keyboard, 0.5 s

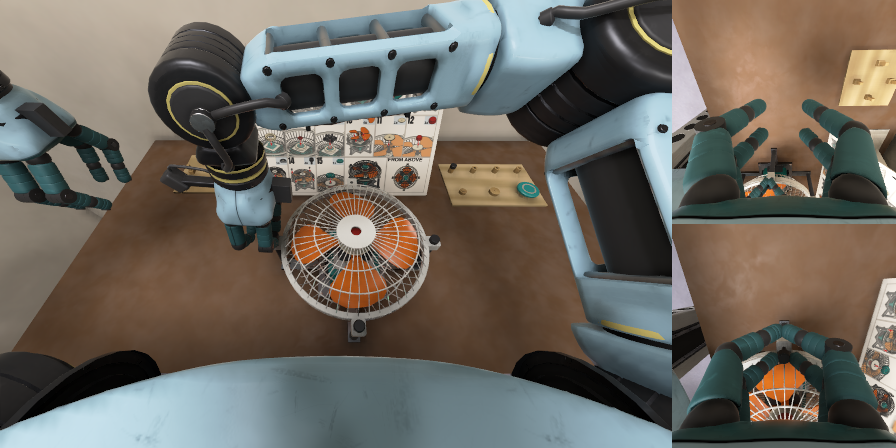R -117 310 181, -9 100 0, 1 0 100, 0, tips 19 -7 129, 19 5 128, -19 13 130, -19 -13 131. L -348 249 222, 0 100 0, 3 0 100, 36, tips 19 26 131, 19 -26 131, -19 -26 131, -19 26 131. Base. Head 0 57. Camera 445, 0 84 54, 100 0 0

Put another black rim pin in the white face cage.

R> a1 f8 l1
